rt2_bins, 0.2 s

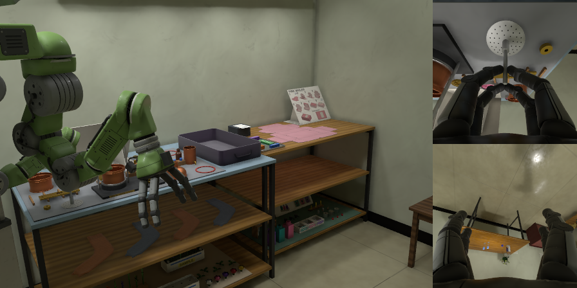R 104 -569 1068, 3 -34 -94, 100 8 0, 126, tips 18 -74 147, 18 74 147, -18 74 147, -18 -74 147. L 384 271 886, 19 46 -87, -92 38 0, 4, tips 19 10 146, 18 -10 147, -18 -7 146, -18 6 146. Base. Camera -520 -1148 1454, 79 56 -26, 57 -82 -4

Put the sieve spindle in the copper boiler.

0 128 128 128 128 128 128 0 128 128 128 128 128 128 128 128 128 128 128 128 128 128 128 128 128 127 255 128 125 126 128 132 125 128 132 126 128 123 125 128 128 128
